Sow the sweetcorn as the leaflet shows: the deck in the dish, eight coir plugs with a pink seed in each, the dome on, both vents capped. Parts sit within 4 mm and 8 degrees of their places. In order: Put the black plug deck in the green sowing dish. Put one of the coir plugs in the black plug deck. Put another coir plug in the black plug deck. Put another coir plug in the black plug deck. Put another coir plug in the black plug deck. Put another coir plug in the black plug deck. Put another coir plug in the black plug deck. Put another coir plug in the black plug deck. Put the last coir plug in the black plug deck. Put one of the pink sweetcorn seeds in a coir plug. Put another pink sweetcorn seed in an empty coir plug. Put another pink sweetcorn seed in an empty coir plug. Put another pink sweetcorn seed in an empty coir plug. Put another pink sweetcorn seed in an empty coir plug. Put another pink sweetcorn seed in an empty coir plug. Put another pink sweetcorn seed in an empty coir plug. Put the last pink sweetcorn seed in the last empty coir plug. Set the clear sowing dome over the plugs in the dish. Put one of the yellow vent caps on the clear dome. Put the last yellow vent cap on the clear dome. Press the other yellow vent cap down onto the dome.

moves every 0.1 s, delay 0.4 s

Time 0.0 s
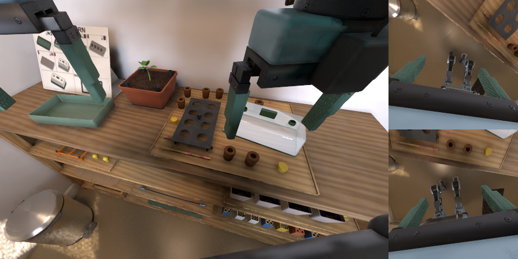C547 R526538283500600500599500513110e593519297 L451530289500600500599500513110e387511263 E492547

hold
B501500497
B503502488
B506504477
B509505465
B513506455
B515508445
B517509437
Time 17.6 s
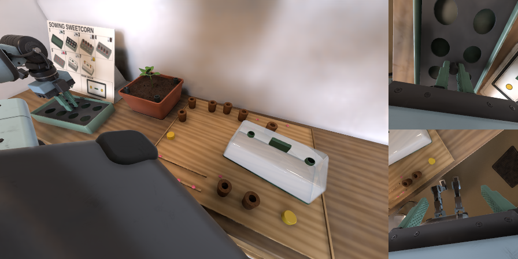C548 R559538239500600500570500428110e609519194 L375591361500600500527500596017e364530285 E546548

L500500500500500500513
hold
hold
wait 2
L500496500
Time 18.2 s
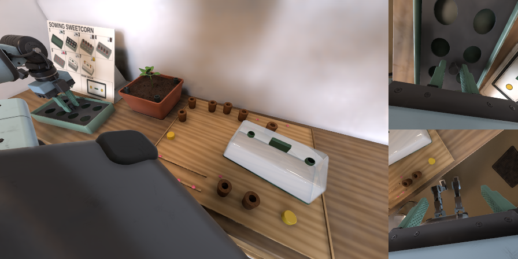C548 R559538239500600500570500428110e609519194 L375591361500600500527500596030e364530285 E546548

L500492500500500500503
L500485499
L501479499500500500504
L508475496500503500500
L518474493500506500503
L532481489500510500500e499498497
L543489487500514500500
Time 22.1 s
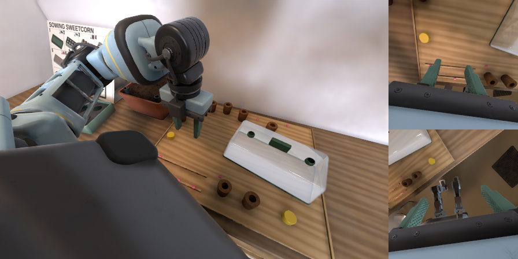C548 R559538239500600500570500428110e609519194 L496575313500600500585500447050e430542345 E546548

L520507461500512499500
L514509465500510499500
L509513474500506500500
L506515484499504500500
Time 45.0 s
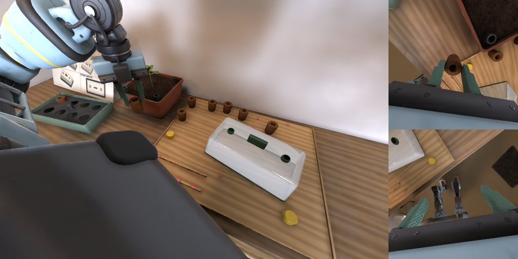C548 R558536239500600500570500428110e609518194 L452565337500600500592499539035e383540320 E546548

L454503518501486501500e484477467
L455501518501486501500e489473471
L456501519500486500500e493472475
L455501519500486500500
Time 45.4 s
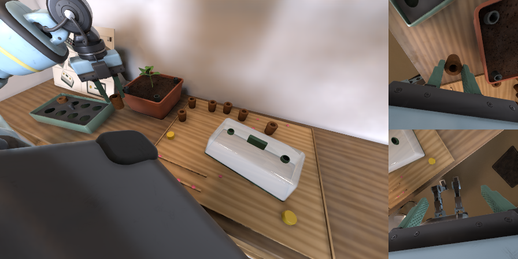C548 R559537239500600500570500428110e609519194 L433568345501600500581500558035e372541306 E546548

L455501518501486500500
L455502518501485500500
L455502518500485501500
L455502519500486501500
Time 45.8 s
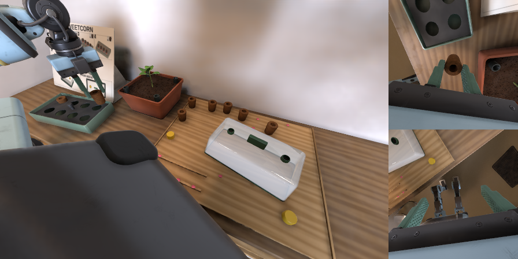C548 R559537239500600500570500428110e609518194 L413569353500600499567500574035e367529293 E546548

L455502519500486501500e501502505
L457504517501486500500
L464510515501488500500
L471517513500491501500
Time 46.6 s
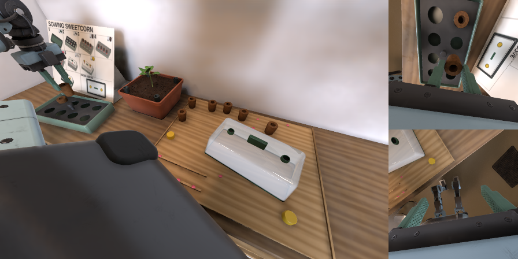C548 R559537239500600500570500428110e609518194 L375572368501600500531500595035e367527292 E546548

L501505500
hold
hold
hold
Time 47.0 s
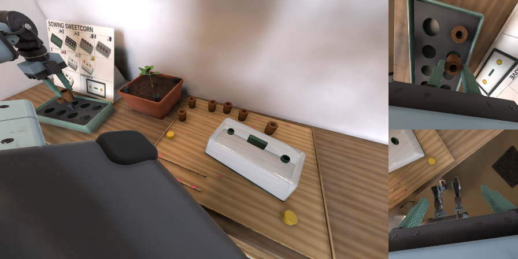C548 R559537239500600500570500428110e609518194 L370580371500600500526500596035e367529294 E546548

L500501500
L500503500
L500505500e499505499
L500506500
L499507500
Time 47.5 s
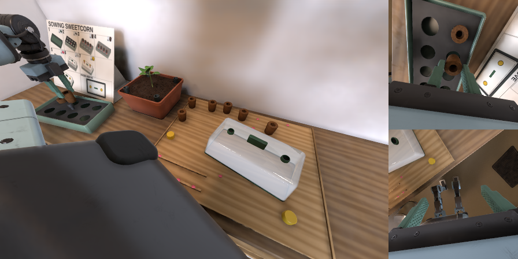C548 R559537239500600500570500428110e609518194 L370582371500600500526500597035e367529294 E546548

L499506500
L500506499
L501507499
L500506500
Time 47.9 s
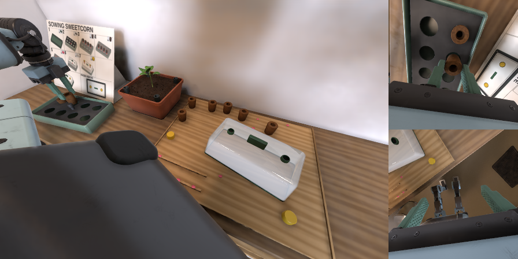C548 R559537239500600500570500428110e609518194 L370584371500600500526500597035e367530294 E546548

L500505500
L500505500
L500506500
L500506500
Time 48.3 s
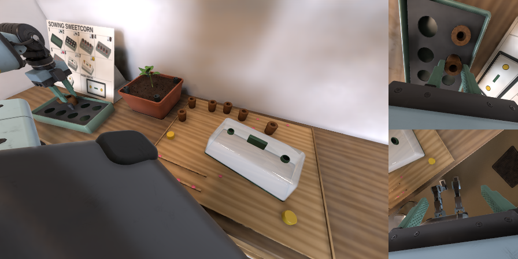C548 R559537239500600500570500428110e609518194 L370587371500600500526500597035e367531294 E546548

L500506500
L500506500
L500506500
L500505500
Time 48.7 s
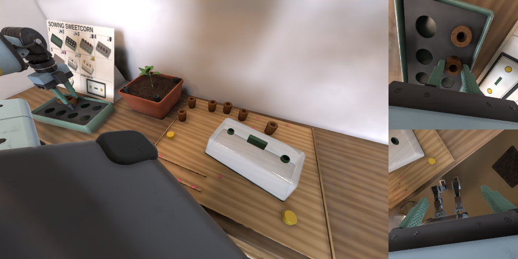C548 R559537239500600500570500428110e609518194 L370589371500600500526500597035e367531294 E546548

L500500500
hold
hold
hold
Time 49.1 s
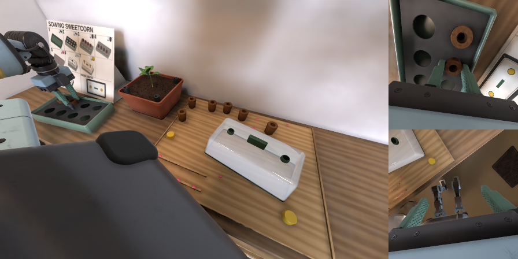C548 R559537239500600500570500428110e609519194 L370591371500600500526500597035e367531294 E546548

hold
hold
L500500500500500500514
L500500500500500500507
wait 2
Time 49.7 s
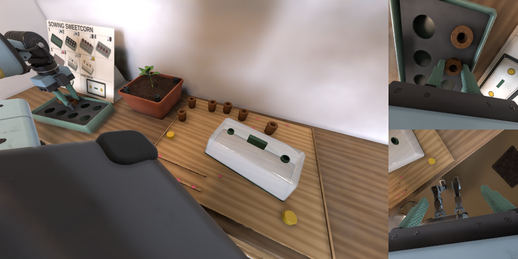C548 R559537239500600500570500428110e609518194 L370591371500600500526500597035e367531294 E546548

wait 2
L500496500
L500491501
L501485500
L502479499
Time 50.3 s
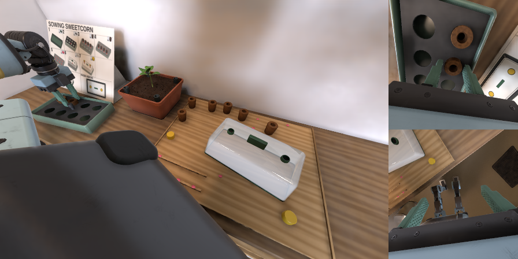C548 R559537239500600500570500428110e609518194 L370591371500600500526500597042e367531294 E546548

L507472497500502500500
L514470495500505500504
L527477490500509500500e498497494
L538487486500513500500
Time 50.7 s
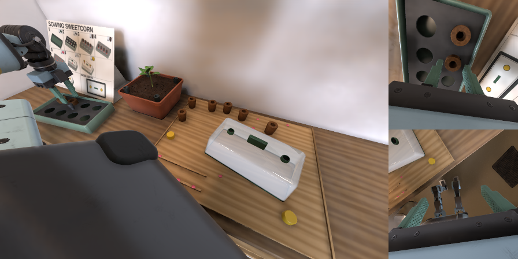C548 R559537239500600500570500428110e609518194 L370586371500600500526500597042e367530294 E546548

L544493483500515500500
L546495482500515500500e499500497
L547495482500516500500
L547495482499516499500
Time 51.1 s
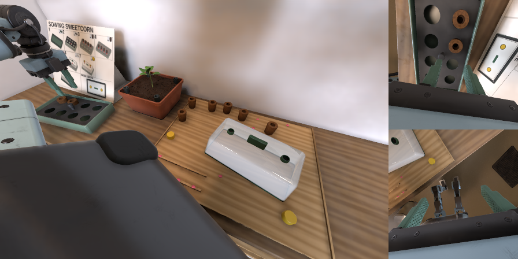C548 R559537239500600500570500428110e609519194 L379576368500600500536500593046e367528292 E546548

L547496481499516499500e502503507
L547497481500516500500
L547497482500516500500
L547496482499516499504
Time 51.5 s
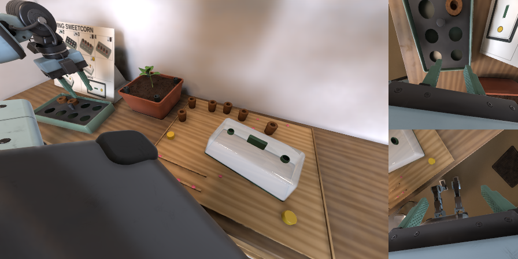C548 R559537239500600500570500428110e609519194 L399573360499600501556500583046e366527290 E546548

L547496483499516499500e509507523
L548496483500516500500
L548496484500516500500
L548497483499515499500
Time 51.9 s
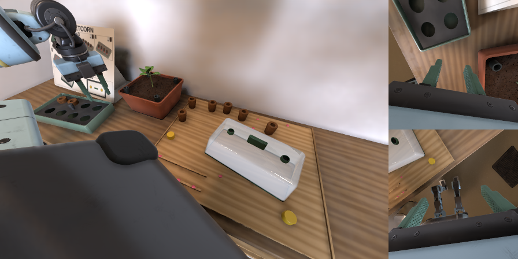C548 R559537239500600500570500428110e609519194 L419572352499600501574500567046e368528294 E546548

L547497483499515499500
L546496483500516500500
L546497483500516500500
L548499484500516500500
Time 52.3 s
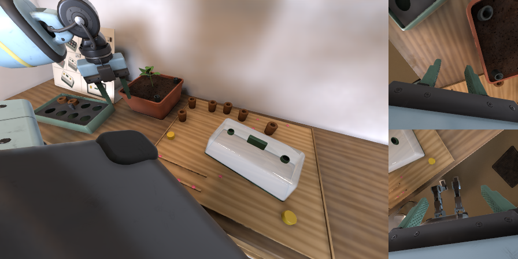C548 R559537239500600500570500428110e609519194 L440570345499600501588500547050e373531306 E546548

L550500488500515500500
L551500491499514499500
L550500494499514499500e555514531
L550500497500514500500e553504525
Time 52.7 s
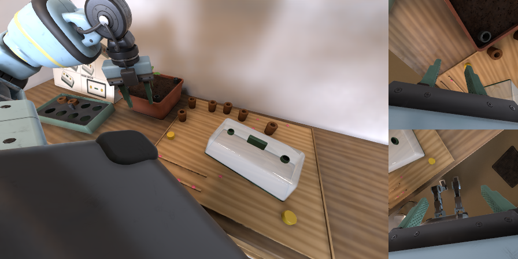C548 R559537239500600500570500428110e609519194 L460569337500600501597500525050e385536322 E546548

L550501500500514500500e550495519
L550502501500513499500e545488513
L550504501500513499500e542484510
L550504501500513500500e544482507
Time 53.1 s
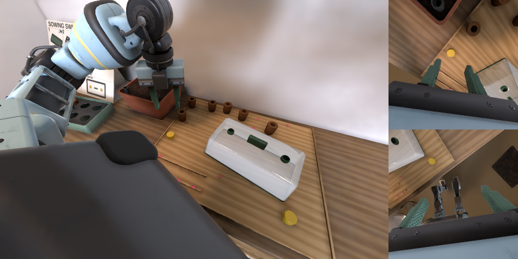C548 R559537239500600500570500428110e609518194 L481568334500600500600500504050e408544338 E546548

L550503501500513500500e543483505
L550502501501513499500e544484501
L550504501500513499500
L551502502500513498500
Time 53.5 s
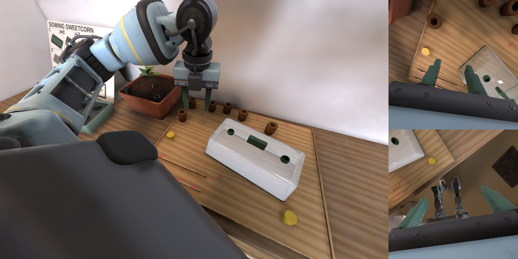C548 R559537239500600500570500428110e609518194 L503569334499600500599501484050e429540345 E546548

L551505502500513499500
L551501502500513499500
L551501502500513500500
L550502502500513499500
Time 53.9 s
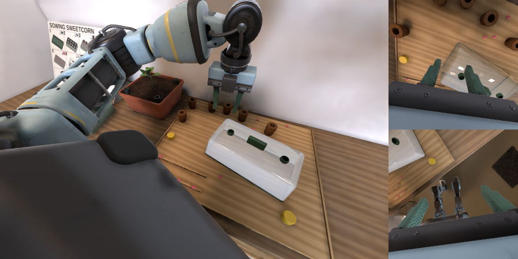C548 R559538240500600500570500428110e610519194 L528572335500600500593500462050e454535346 E546548

L549505501500513499500
L547508501500512499500
L539515501500510499500
L528523501501508499500
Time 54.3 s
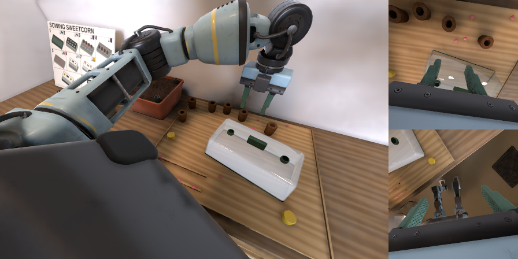C548 R559538240500600500570500428110e610519194 L547572335499600500585501447050e470534342 E546548

L515526502
L506524502500502499500
L501518501
L500512501500500500500
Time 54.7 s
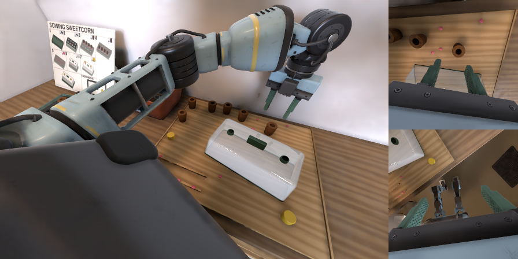C548 R559538240500600500570500428110e609519194 L565576335500600500575500434050e488535333 E546548

L500506501
hold
hold
hold
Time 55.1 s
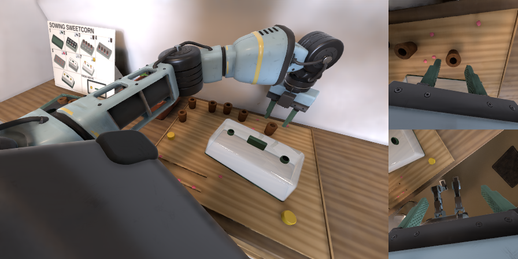C548 R559538240500600500570500428110e610519194 L568585335500600500573500431050e492539332 E546548

L500503500500500500503
L500506500500500500496
L500511500
L500514499
L500512499
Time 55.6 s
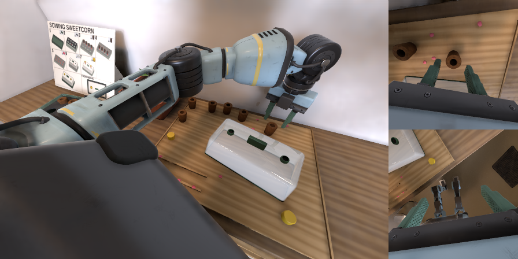C548 R559538240500600500570500428110e610519194 L568586336500600500573500432050e492540332 E546548

L500508500
L500504500
L500502500500500500503
hold
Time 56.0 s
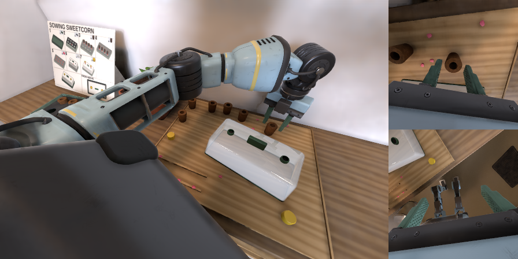C548 R559538240500600500570500428110e610519194 L568591335500600500573500431046e492542332 E546548

L501500500500500500496
hold
hold
hold
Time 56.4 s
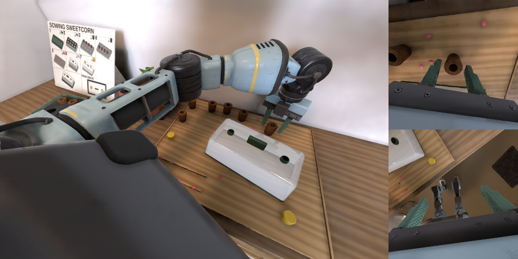C548 R559538240500600500570500428110e610519194 L568593335500600500573500431049e491543332 E546548

L500499500500500500495
hold
L500500500500500500495
hold
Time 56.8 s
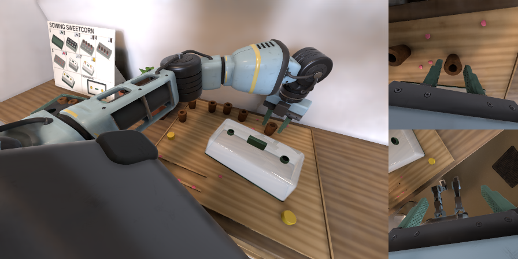C548 R559538240500600500570500428110e610519194 L568593335500600500573500431045e492543332 E546548

L500500500500500500495
hold
hold
hold
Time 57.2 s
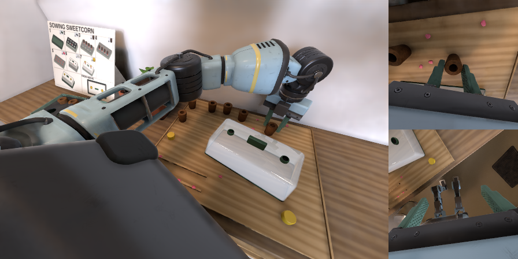C548 R559538240500600500570500428110e610519194 L569592335500600500573500431035e492543332 E546548

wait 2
L500497500
L500493500
L500486500
L500480500
L500472500
L499466501
L491464500500498500500
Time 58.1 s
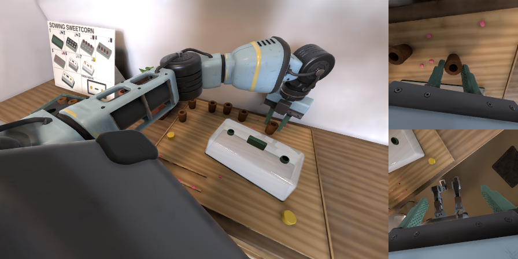C548 R559538240500600500570500428110e610519194 L569590335500600500573500432035e492542332 E546548

L482466499500495500500
L468476500500491500500
L457488501500488500500e459493522
Re500500500 L451496501499487500500e452492522
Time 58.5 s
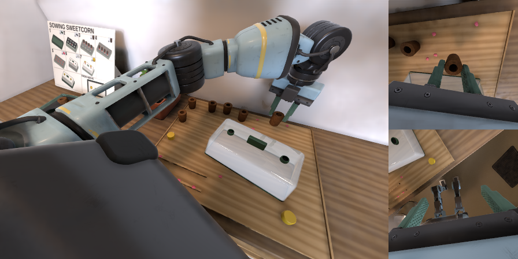C548 R559538240500600500570500428110e610519194 L568578336500600500573500432035e492537331 E546548

L451499499499487501500
L451500498499487501500
L451501498499486501500
L450500499499486500500
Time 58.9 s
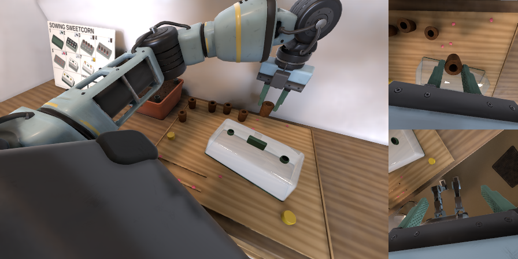C548 R559538240500600500570500428110e610519194 L553569335501600501582500443035e480532338 E546548

L450499500499486500500
L451498500499486501500
L451497499500487501500
L450497498500487501500e451499497
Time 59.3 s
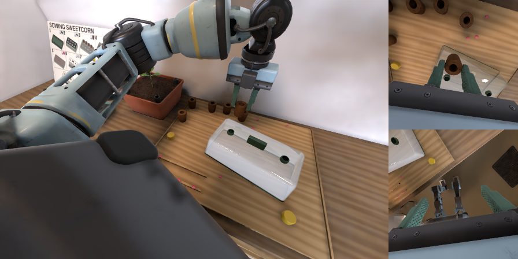C548 R559538240500600500570500428110e610519194 L532569335500600501592500460035e460532344 E546548

L449497498499486501500
L450498498499486500500
L450499499500486500500
L451499500500487501500
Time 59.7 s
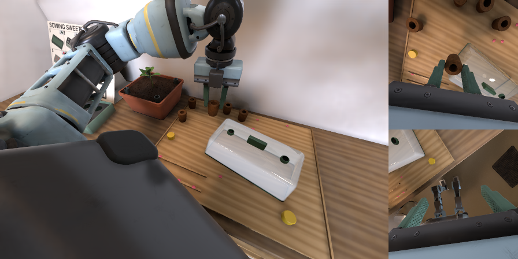C548 R559538240500600500570500428110e610519194 L511568335501600501598500479035e440533346 E546548

L452499501500486501500
L453500502499486500500
L452500503499485500500
L451502507500485501500
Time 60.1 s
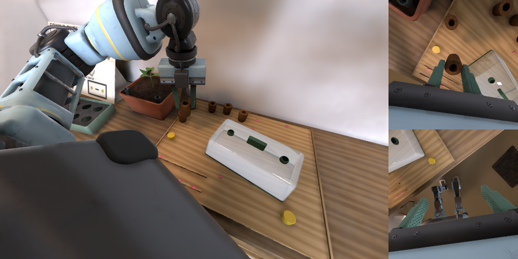C548 R559539240500600500570500428110e610520194 L489567334501600501600499500035e418534342 E546548

L452503510500484501500
L453503513500484500500
L453503516500484500500e468511468
L454503518500483501500
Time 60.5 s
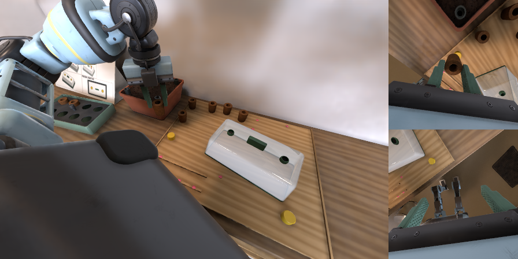C548 R559539240500600500570500428110e610520194 L469567335500600500598500522035e398537333 E546548

L456504519500483501500
L456504519500483500500e478495469
L455503519500483500500e479487468
L455503519501483501500e483479469
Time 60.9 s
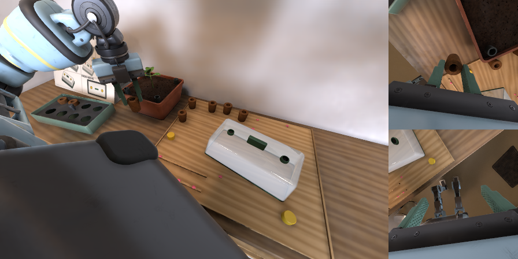C548 R559538239500600500570500428110e610519194 L448568341500600500590500544035e381540318 E546548

L456503519501484501500e487476472
L456502518500484500500e491475475
L456502518501483500500
L456504517501483500500
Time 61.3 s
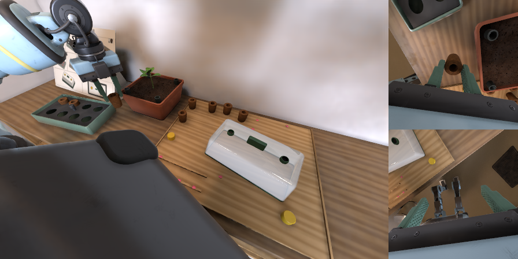C548 R559539240500600500570500428110e610519194 L429570350500600500575500566035e372540306 E546548

L457504517501483500500
L457505517500483501500
L459507516500484501500
L464511513500487500500e499502499
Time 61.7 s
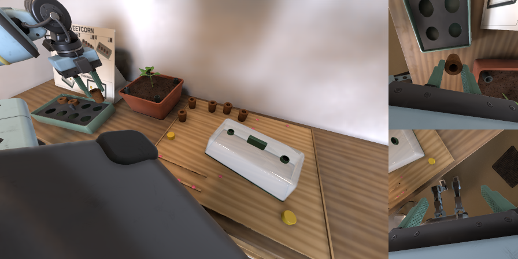C548 R559538239500600500570500428110e610519194 L410571357500600500556500583035e368530295 E546548

L470516510500489500500
L482519507500493501500
L492520504500497501500
L498515502501499500500
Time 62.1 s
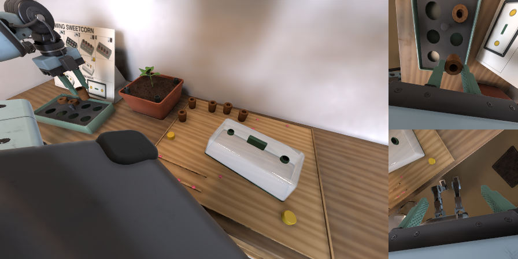C548 R559538239500600500570500428110e610519194 L391574364500600500535500594035e367528292 E546548

L500510501
L500505500
hold
hold
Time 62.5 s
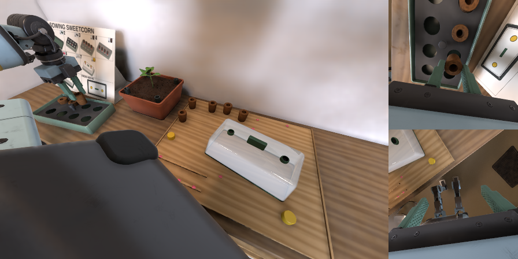C548 R559538240500600500570500428110e610519194 L385582367500600500526500596035e367530292 E546548

hold
L500502500
L500504500
L500505501
L500506501
L500506500
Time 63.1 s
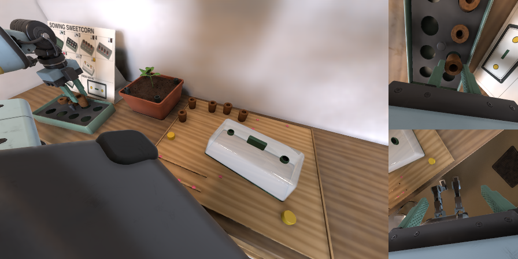C548 R559538240500600500570500428110e610519194 L385584367500600500526500597035e366530292 E546548

L500506500
L500505500e500504501
L501505500
L501505500
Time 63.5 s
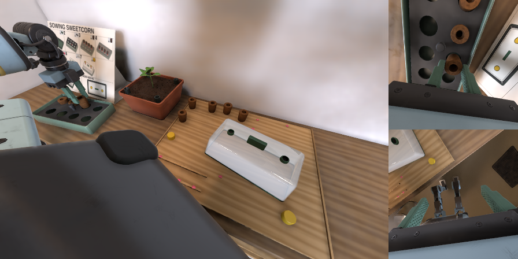C548 R559538240500600500570500428110e610519194 L384586367500600500526500597035e366530292 E546548

L500505501
L500506501
L500506500
L500506499
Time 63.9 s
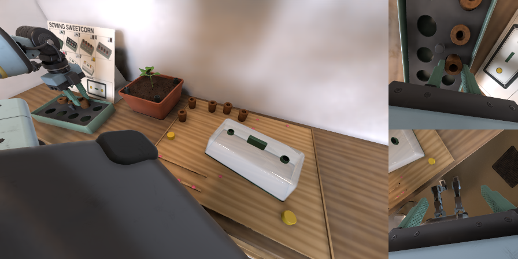C548 R559538239500600500570500428110e610519194 L385588367500600500526500597035e366531292 E546548

L500505499
L500505500
L500505500
hold
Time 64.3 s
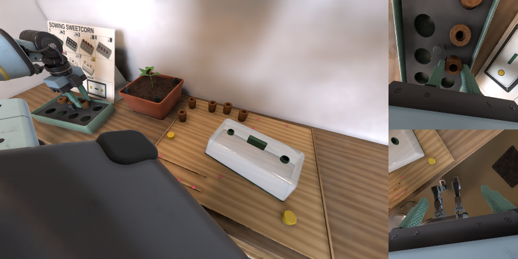C548 R559538239500600500570500428110e610519194 L385590367500600500526500597035e366531292 E546548

L500500500
hold
hold
hold
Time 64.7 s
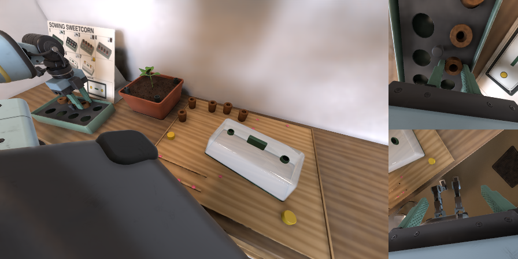C548 R559538239500600500570500428110e609519194 L385592367500600501526499597035e366531292 E546548

hold
hold
L500500500500500500515
L500500500500500500507
hold
L500500499500500500495
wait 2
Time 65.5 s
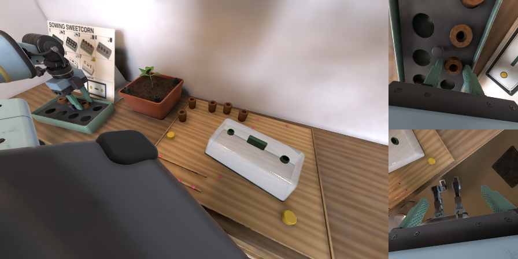C548 R559538239500600500570500428110e610519194 L385592367500600500526500597049e366531292 E546548

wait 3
L499496501500500500503
L499492501
L500487500500500500495
L501481499
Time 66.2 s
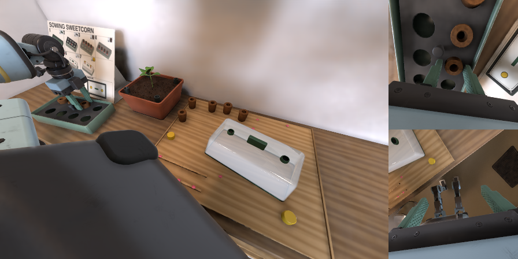C548 R559538239500600500570500428110e610519194 L385592367500600500526500597044e366531292 E546548

L504474499500501500500
L510470498500503500500
L522474492500508501500e500499500
L534482486500513501500
